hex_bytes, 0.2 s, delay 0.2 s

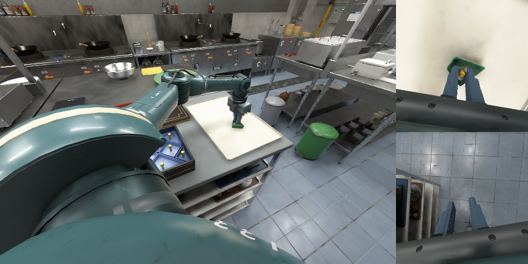R 479 286 41, 32 91 27, 64 0 -77, 25. L 206 441 587, 12 99 8, 52 0 -85, 13. Base. Head 50 42. Camera 1304, 0 67 74, 100 0 0

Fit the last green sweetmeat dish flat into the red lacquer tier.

800800800800800800C4F822800714800800800FF2800800800800800
